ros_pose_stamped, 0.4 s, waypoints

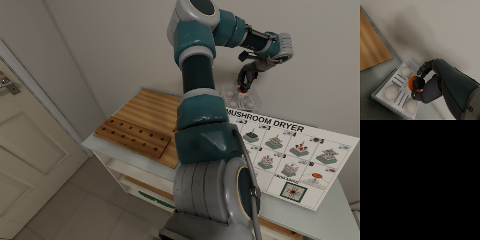R 21 -732 257, 0 1 -100, 40 -92 -1, 45, tips 15 17 125, 23 77 126, 6 77 125, -10 40 66, -22 39 59. Base. Head -68 45. Camera 81 -81 612, 26 -65 -71, -93 -37 0
pose: {position: {x: 0.0206, y: -0.7321, z: 0.2568}, orientation: {x: -0.979, y: -0.205, z: 0.000, w: 0.004}}
gripper: {position: 0.0451}
thumb: {thumb_x: 0.0154, thumb_y: 0.0167, thumb_z: 0.1247}
index: {index_x: 0.0234, index_y: 0.0769, index_z: 0.1255}
middle: {middle_x: 0.0060, middle_y: 0.0767, middle_z: 0.1252}
ring: {ring_x: -0.0099, ring_y: 0.0403, ring_z: 0.0660}
little: {little_x: -0.0216, little_y: 0.0394, little_z: 0.0594}
base: {forward: 0.0000, left: 0.0000, turn_left: 0.000}
head: {pan: -1.186, tilt: 0.785}

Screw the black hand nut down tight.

pose: {position: {x: 0.0181, y: -0.7323, z: 0.2569}, orientation: {x: -0.816, y: -0.578, z: -0.002, w: 0.002}}
gripper: {position: 0.0189}
thumb: {thumb_x: 0.0155, thumb_y: 0.0305, thumb_z: 0.1248}
index: {index_x: 0.0234, index_y: 0.0630, index_z: 0.1255}
middle: {middle_x: 0.0060, middle_y: 0.0633, middle_z: 0.1252}
ring: {ring_x: -0.0099, ring_y: 0.0403, ring_z: 0.0662}
little: {little_x: -0.0214, little_y: 0.0394, little_z: 0.0594}
base: {forward: 0.0000, left: 0.0001, turn_left: 0.000}
